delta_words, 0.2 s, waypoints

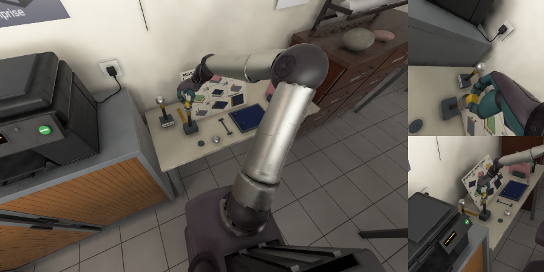R -85 538 579, 0 100 -1, -95 0 33, 20, tips 15 27 124, 24 62 125, 7 63 126, -10 43 57, -22 42 52. Camera 776, 0 82 57, 100 0 0

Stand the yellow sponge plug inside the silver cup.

R right 1 down 1 near 1 tipaway 0 close 15t500508498i500497499m500496498r500500500l500500500
